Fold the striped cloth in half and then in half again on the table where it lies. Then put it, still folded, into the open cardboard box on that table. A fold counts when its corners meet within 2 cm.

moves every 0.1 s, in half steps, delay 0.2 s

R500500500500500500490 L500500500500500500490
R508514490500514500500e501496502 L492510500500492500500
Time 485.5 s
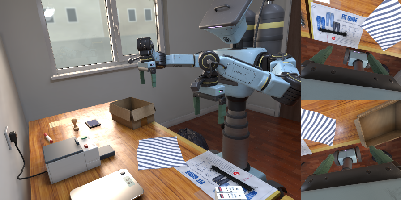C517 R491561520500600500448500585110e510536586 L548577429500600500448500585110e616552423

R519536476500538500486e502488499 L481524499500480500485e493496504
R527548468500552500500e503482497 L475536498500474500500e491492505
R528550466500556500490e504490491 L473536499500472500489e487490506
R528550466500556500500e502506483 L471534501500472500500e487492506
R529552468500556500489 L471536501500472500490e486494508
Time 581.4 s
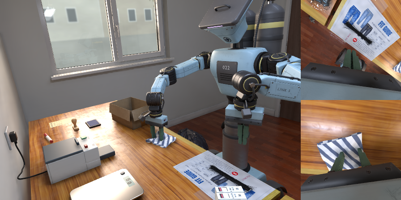C517 R498625486499600499423500564042e522557556 L573594409500600500417500555003e645557415

R504510499500500500490
R505510497
R505508497499500498490
R505508497499500498490
R506508498502500499495
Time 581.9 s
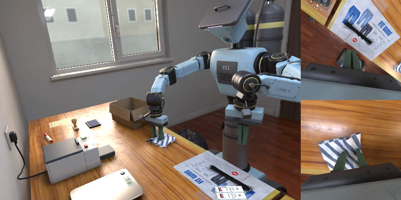C517 R498625486499600499423500564032e521557556 L572594409500600500417500555003e645557415

R506510498
R505508497499500498493
hold
R506510498499500498496
R505508497
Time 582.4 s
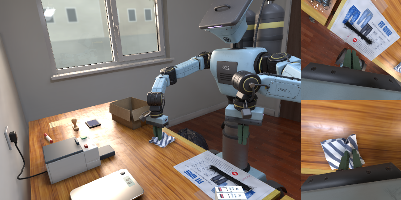C517 R499625485499600500423500564012e522557555 L572594409500600500417500555003e645557415

R505508497
hold
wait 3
R506510498
hold
hold
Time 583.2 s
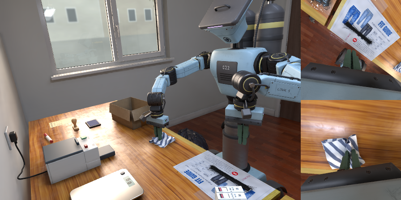C517 R499625484500600500423500564008e522557555 L572594409500600500417500555003e645557415

R504508499
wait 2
R504506499500498500497
R504504499
R502502499
R502504499
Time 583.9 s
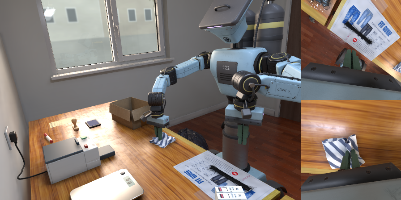C517 R500625484499600500423500563006e522557555 L572594409500600500417500555003e645557415

R502506499
R504506499
R504508499
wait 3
R503482497
R507462496501502498500
R505448497
R503440497499502498500
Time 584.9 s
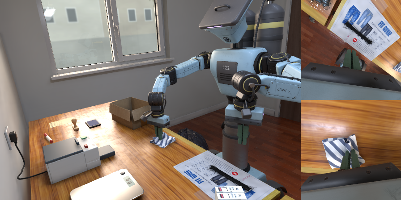C517 R500624484499600500422500563006e522556555 L572594409500600500417500555003e645557415

R499432502500506500500
R497426505500508500500
R491420513500512500500
R483416523500516500500
R481414530499520498500
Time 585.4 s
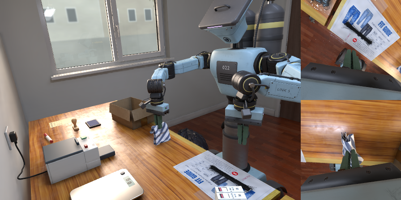C517 R501607484500600500425500566006e520548556 L572594409500600500417500555003e645557415

R481422530501520498500
R488452518502512499500
R495484505
hold
hold
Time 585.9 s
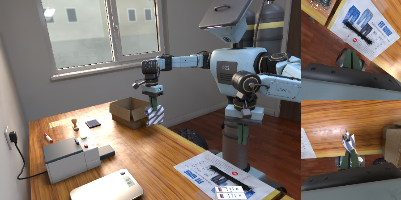C517 R496586490501600500436500577006e517537562 L572594409500600500417500555003e645557415

hold
hold
hold
hold
hold
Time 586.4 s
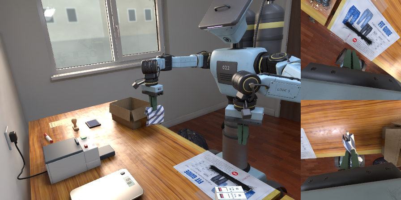C517 R496586490500600500436500577006e517537562 L572594409500600500417500555003e645557415

hold
hold
hold
hold
hold
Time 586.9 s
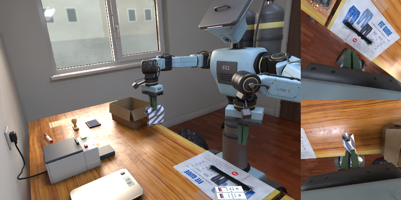C517 R496586490500600500436500577006e517537562 L572594409500600500417500555003e645557415

hold
R483468529501504498500
R467438561503510495500
R457434578503512495500
R453448581503510495500
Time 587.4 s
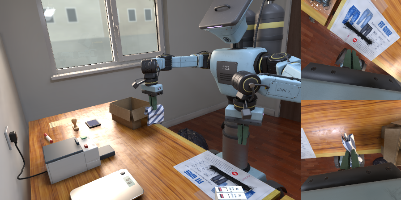C517 R495584493501600501437500578006e517536564 L572594408500600500417500555003e645557415

R450464586505510495500
R448478591505510497500
R447490595503508497500
R446496593
R446500593
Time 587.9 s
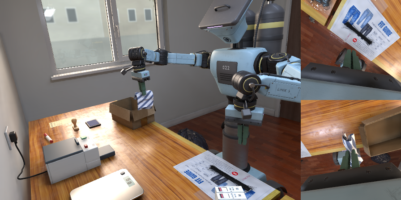C517 R482571516505600503445500584006e512531579 L572594408500600500417500555003e645557415

R446502593
R449508588
R453516579
R466538557
R480562532
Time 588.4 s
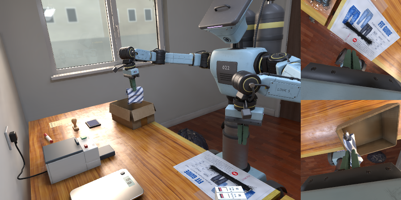C517 R468571541506600503446501584006e510532596 L572594409500600500417500555003e645557415

R490580515
R494586508
R496586507
R496582507
R496574509
